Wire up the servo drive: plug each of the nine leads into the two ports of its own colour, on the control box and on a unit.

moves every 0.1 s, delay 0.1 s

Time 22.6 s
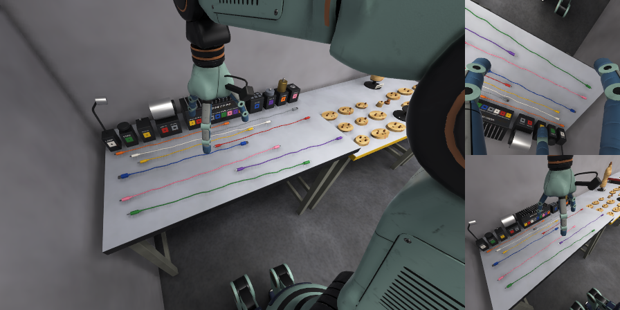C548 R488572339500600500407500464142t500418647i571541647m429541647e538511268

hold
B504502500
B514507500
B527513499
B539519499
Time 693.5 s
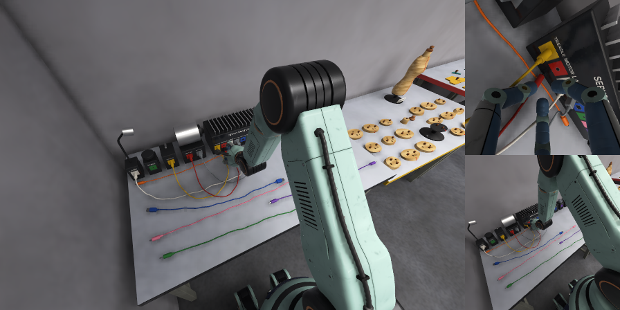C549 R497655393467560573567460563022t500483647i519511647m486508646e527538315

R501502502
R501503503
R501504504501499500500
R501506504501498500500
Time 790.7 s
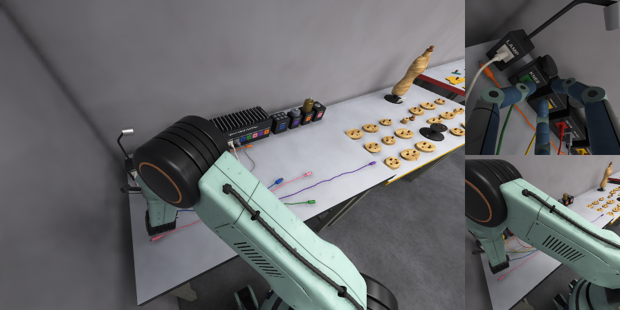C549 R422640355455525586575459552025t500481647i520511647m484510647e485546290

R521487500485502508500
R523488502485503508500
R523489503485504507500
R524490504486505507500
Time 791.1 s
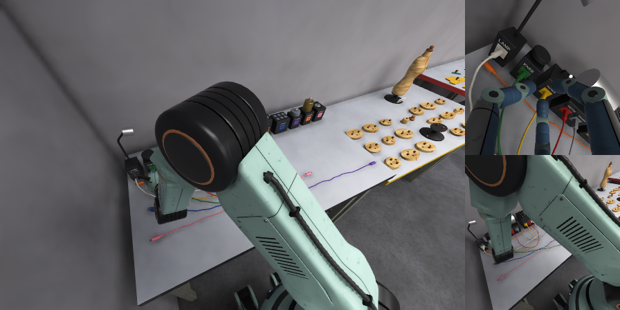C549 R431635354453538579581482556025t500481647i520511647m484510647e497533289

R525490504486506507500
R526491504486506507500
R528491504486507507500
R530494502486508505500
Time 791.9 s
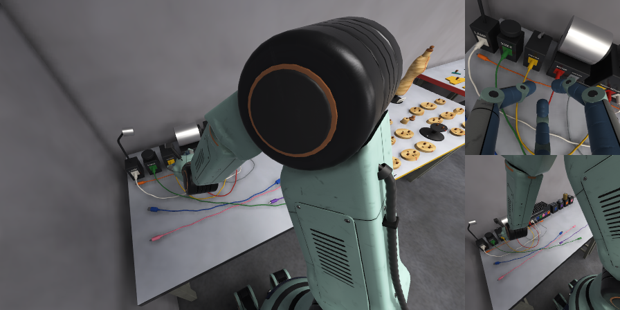C549 R456629356458561568590520538025t500481647i520511647m484510647e520518284

R537502500488511504500
R538502501488512504500
R539502502488512503500
R540502502489513503500
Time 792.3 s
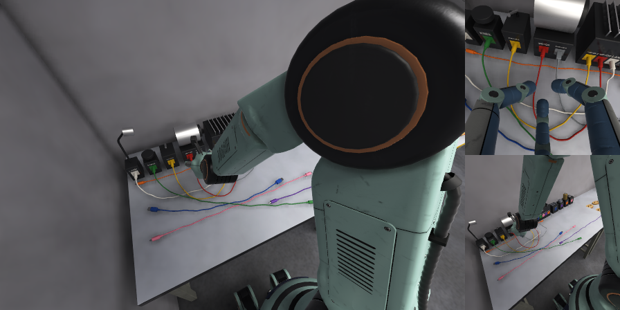C549 R473630355464571561593532518025t500481647i520511647m484510647e528514281

R541502501489513502500
R542501500490513502500
R541502499491514502500
R542503498491515502500
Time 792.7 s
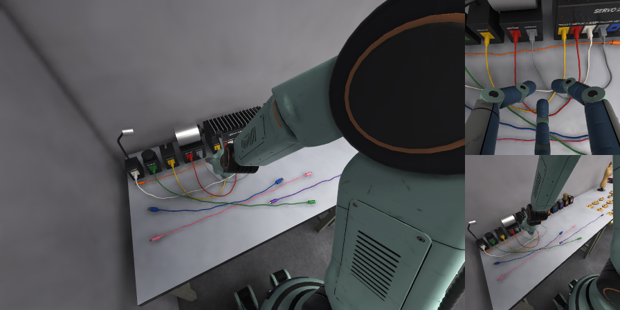C549 R490630355472579555593537494025t500481647i520511647m484510647e535511277

R542503498491514502500
R543503498492514502500
R545503496492515501500
R545504493492515501500
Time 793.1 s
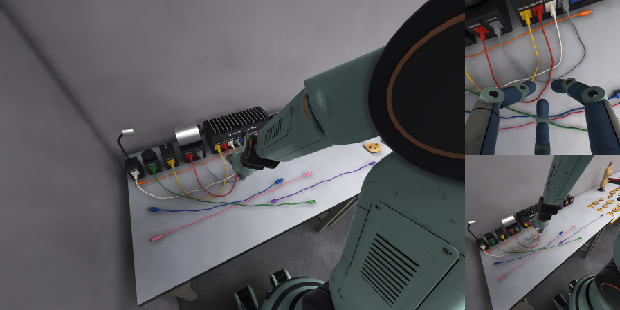C549 R508631354481585549587538469025t500481647i520511647m484510647e540509273

R543504492493515500500
R543505491493515499500
R545506490494515499500
R546507488494515499500
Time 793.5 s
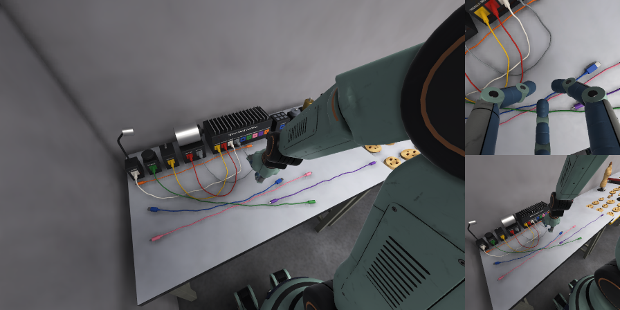C549 R527632350489590543577535447025t500481647i520511647m484510647e543508270

R546509487494515499500
R545511488494514499500
R543512489494514499500
R544512488494515500500
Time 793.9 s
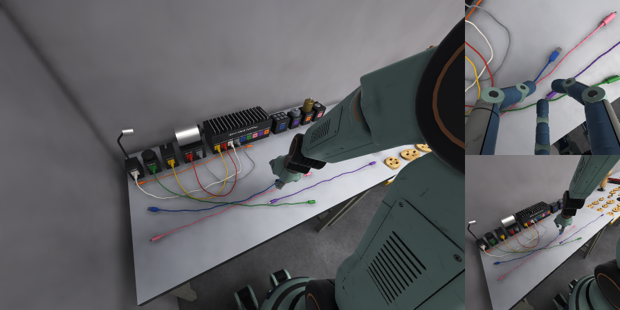C549 R546635345498593536563529428025t500481647i520511647m484510647e545508269

R544513487494515500500
R543514487494515500500
R541515488493515500500
R539519489492515500500
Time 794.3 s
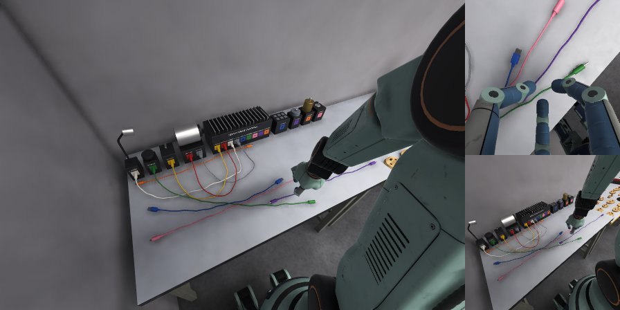C549 R565641339504596527545523414025t500481647i520511647m484510647e548509274

R535523490491515501500
R528526492491514503500
R522527494490512504500
R513524497491508503500
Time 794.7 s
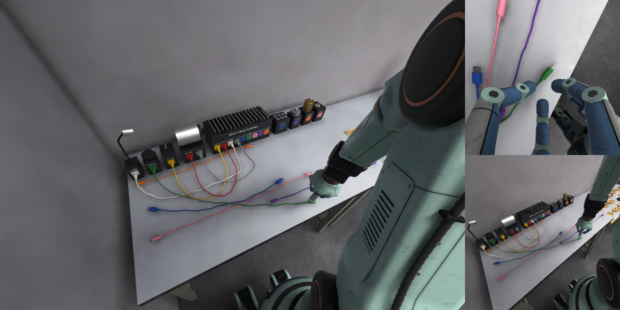C549 R580650334505599513524512404025t500481647i520511647m484510647e555513287

R505522499492506503500
R501516500495503502500
R500511500497501501500
R499506500
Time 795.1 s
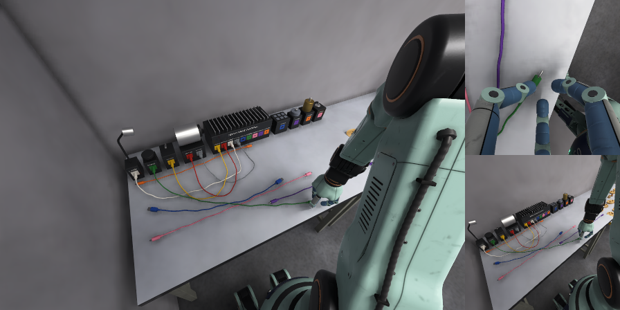C549 R583659333501600501514501401025t500481647i520511647m484510647e560520297

hold
hold
hold
Rt500498499i498499500m502499500
hold
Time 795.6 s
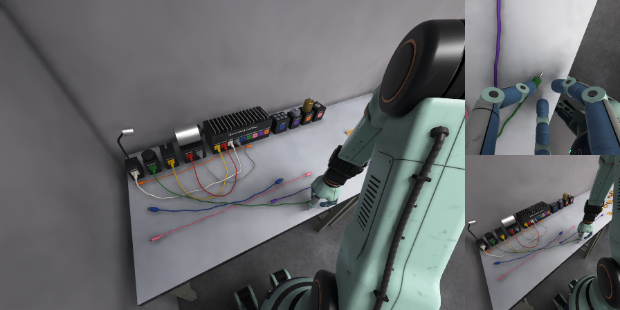C549 R583661333501600500514500401025t500481647i520511647m484510647e561521299

hold
Rt500496500i498499500m502499500
hold
Rt500496500i498499500m502499500
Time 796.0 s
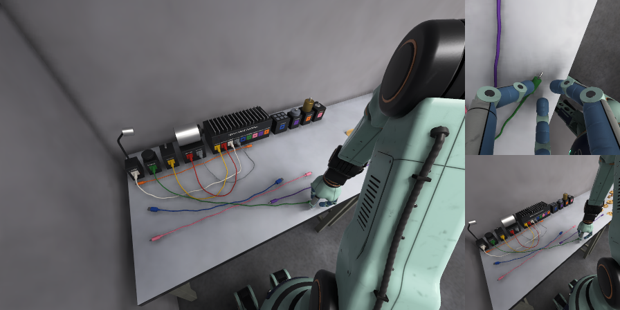C549 R583661333501600500514500401024t500477646i518510647m486508647e561521299

Rt500497500i498499500m502499500
hold
Ri498499500m502499500
Rm502499500
Rt500500501i498499501m502499500
Ri498499501
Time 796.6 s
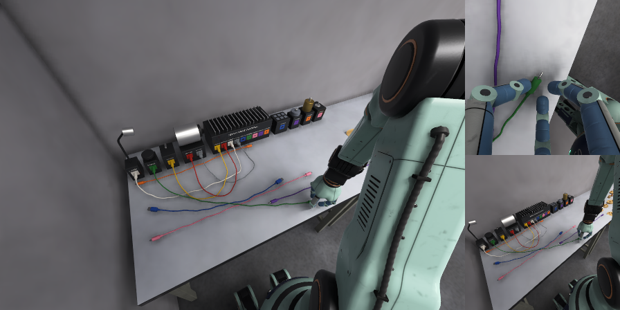C549 R583661333501600500514500401022t500474646i515508647m489507647e561521299

Ri498499500
Ri497499500
R499500501500501500500i497499499
R498501501i497499499
R497502501i498499499
R497503501500501501500
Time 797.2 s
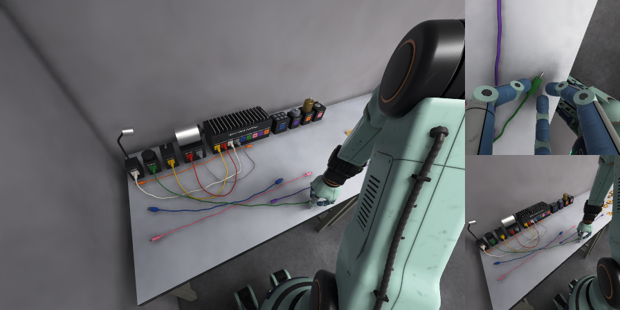C549 R582661333501600500513500401018t500474647i511507647m490506647e561521299

R497504501
R498504501
R499504500500501500500
R500505500
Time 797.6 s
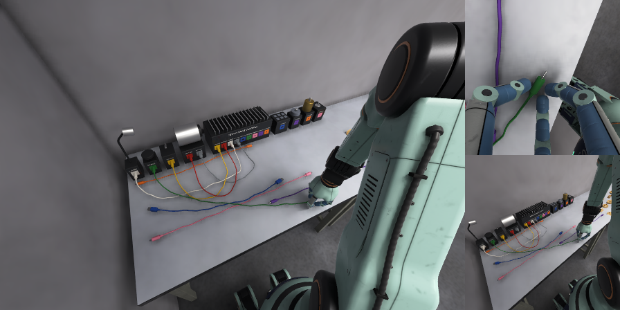C549 R581663333500600500512500401018t500474647i510506647m490506647e561522301

R500505500
hold
R500501500
hold
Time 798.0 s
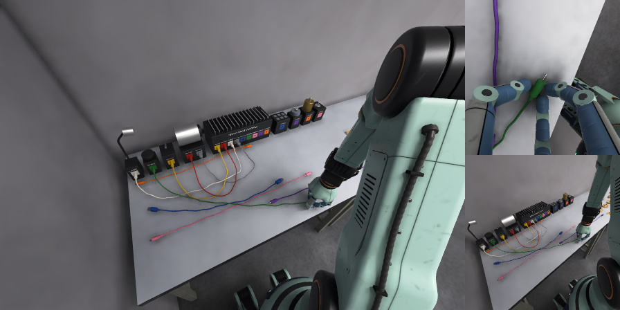C549 R581664333500600500511500401018t500474647i510506647m490506647e561523302

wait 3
R501500501
R502499502
hold
hold
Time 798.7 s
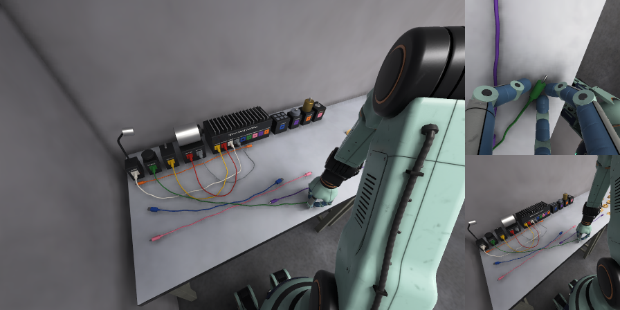C549 R582664334500600500511500401018t500474647i510506647m490506647e562523302

hold
Rt500502501
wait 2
Rt500503500
Rt500503500
Rt500504500
Rt500504500
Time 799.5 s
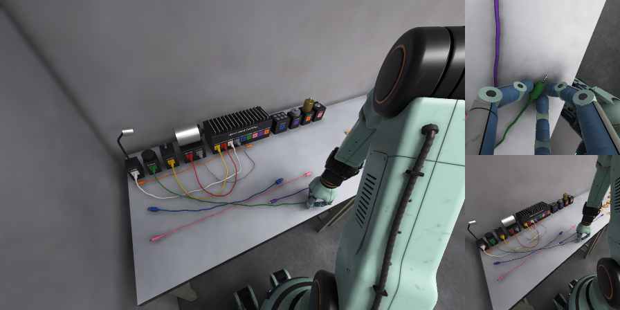C549 R582664334500600500511500401015t500477648i510506647m490506647e562523302

Rt500504499
Rt500505499
Rt500506498
Rt500506498i500499500m500499500
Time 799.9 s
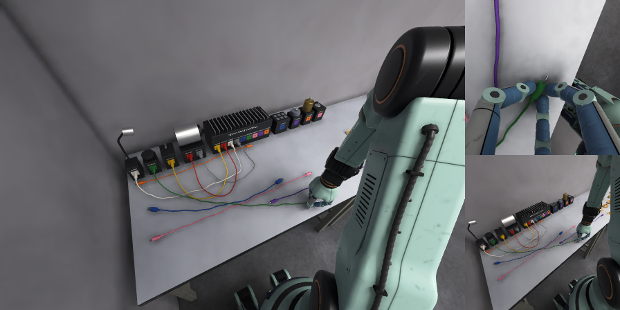C549 R582664334500600500511500401013t500481648i510506647m490507647e562523302

Rt500507497i500498500m500498499
Rt500507497i500497500m500496499
R500499500i499496500
R500497500i499496499m501496499
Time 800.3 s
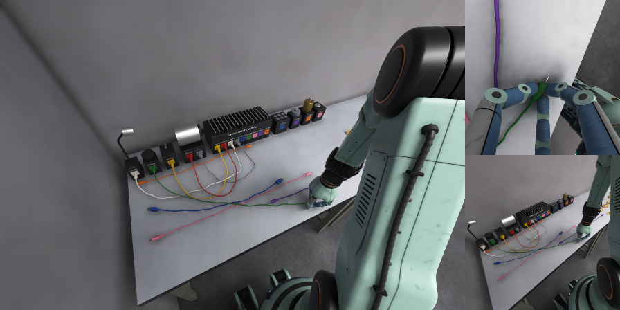C549 R582664334500600500511500401012t500484647i510507647m490507647e562523302

R501496500
R501495500
R501494500
R500494500
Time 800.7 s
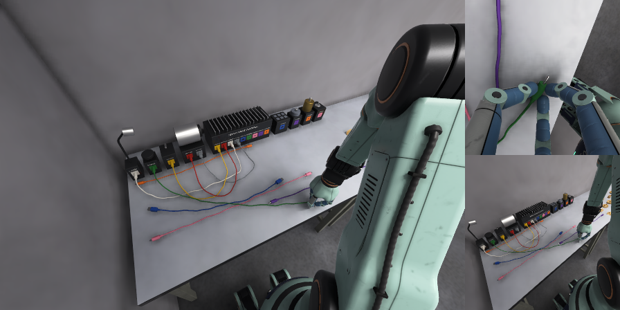C549 R582663334500600500511500401011t500484647i510507647m490507647e561522301

R500496500
hold
hold
R500504501
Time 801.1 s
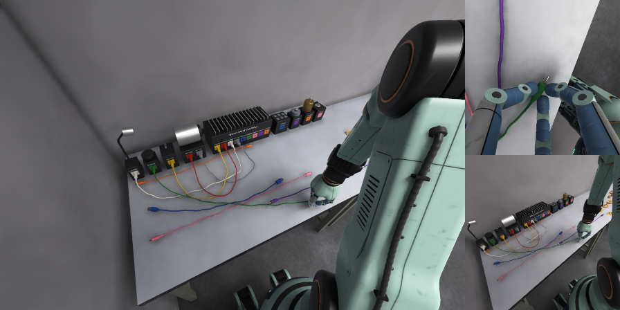C549 R582661334500600500511500401011t500484647i510507647m490507647e561521299

R500508501
R500508501
R500507501
R500505500
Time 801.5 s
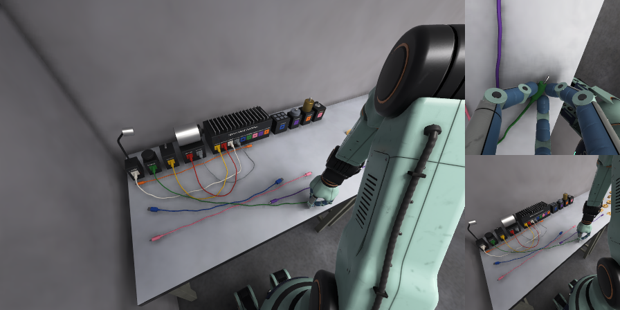C549 R582663334500600500511500401011t500484647i510507647m490507647e562523302

R500503500
R500503499
hold
R500501500m501497499
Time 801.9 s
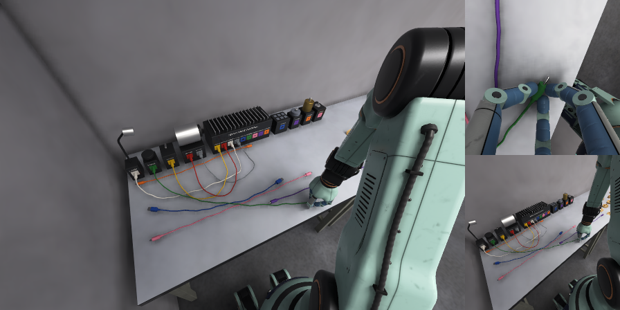C549 R582665334500600500511500401011t500484647i510507647m490507647e562523303

R500499500
R500497500
R500494499
R500492499
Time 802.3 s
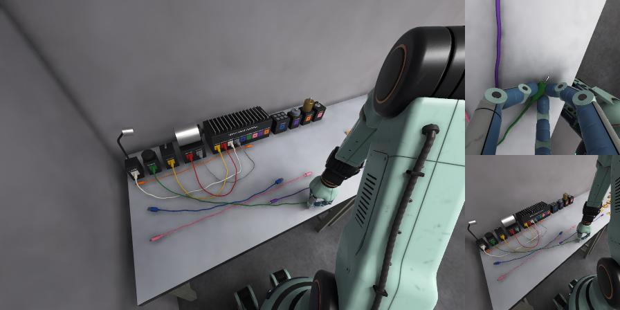C549 R582663334500600500511500401011t500484647i510507647m490507647e562523302

R500492500
R500495500
hold
hold
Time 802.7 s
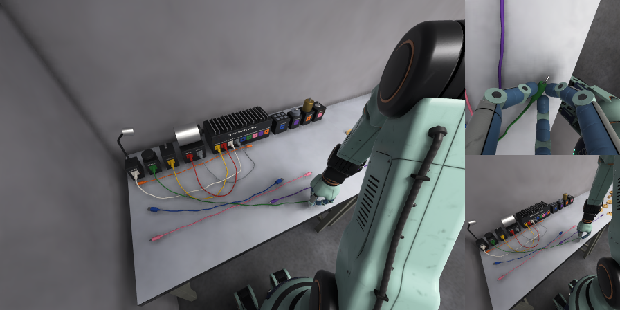C549 R582661334500600500511500401011t500484647i510507647m490507647e561521300

R499498500
R499495501499499500500
R498492502
R496489502500499500500
R494487503500497500500
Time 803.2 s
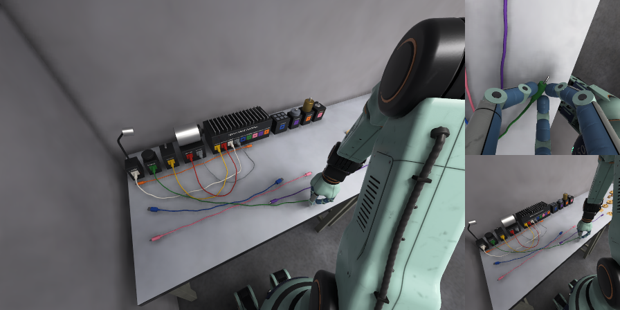C549 R581659335500600499512499401011t500484647i510507647m490507647e560520298

R494487505500495500500
R495491505500492500500
R496496504500490500500
R497497503500489500500
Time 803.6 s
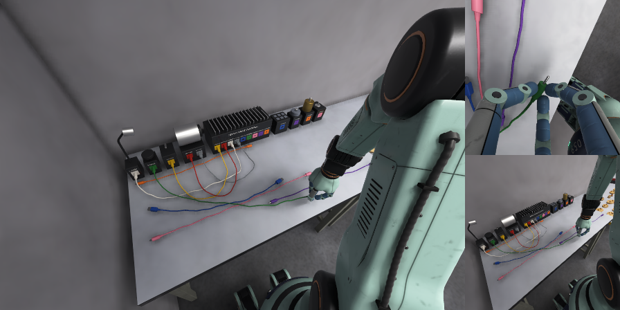C549 R579654336500600500519500402011t500484647i510507647m490507647e557518295

R497497503500488500500
R497497504500488501500
R498498504500489501500
R498498504500489500500
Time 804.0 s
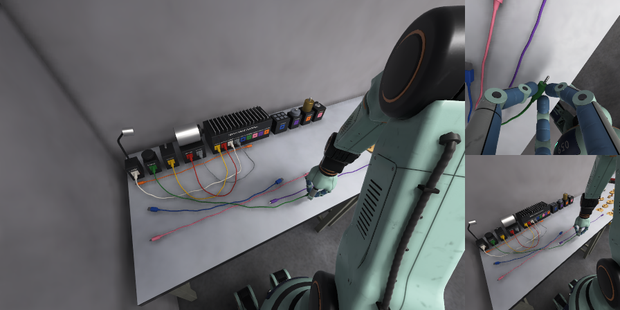C549 R578652338500600500537500407011t500484647i510507647m490507647e557518294

R497498504500489500500
R498499504500489500500
R498499504500489500500
R498499504500488500500
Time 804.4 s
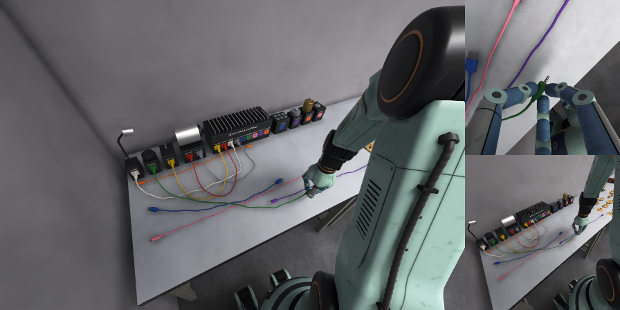C549 R577652340500600500552500414011t500484647i510507647m490507647e556518295

R497498504500489500500
R496498505500489500500
R496499506500488500500
R497500505500489500500
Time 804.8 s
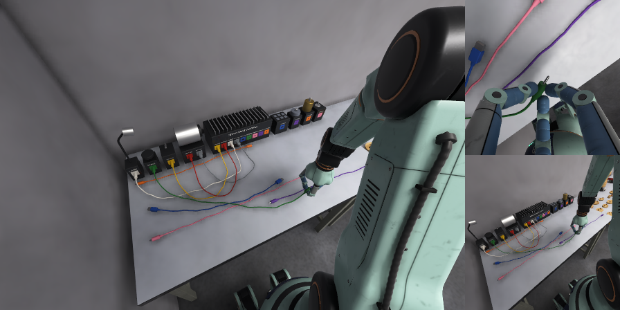C549 R575651342500600499566500425011t500484647i510507647m490507647e555518295

R497500504500489500500
R496499504500489501500
R495500506500489501500
R494501507500489500500
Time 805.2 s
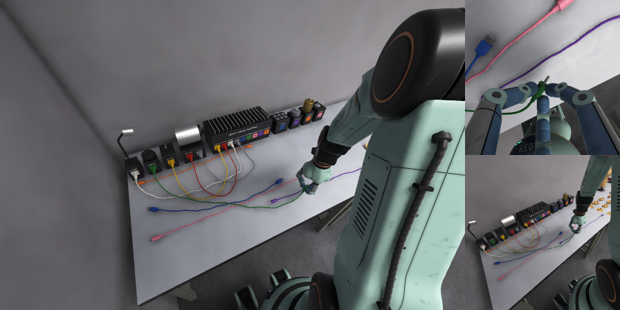C549 R574651344500600499578500437011t500484647i510507647m490507647e555518296

R493501508500489500500
R492500508500489500500
R491501508501488500500
R490502509501488500500
